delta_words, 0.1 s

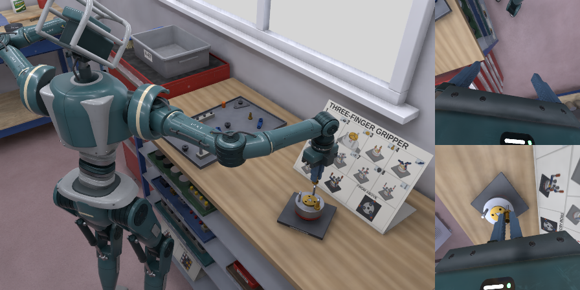R 318 869 987, 0 100 0, 84 0 54, 11. L -552 736 1522, 0 100 0, -100 0 -7, 110. Base. Camera 1023, -1 60 80, 100 1 0

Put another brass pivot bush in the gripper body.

R right 1 down 4 near 1 close 11 L right 0 B500500500
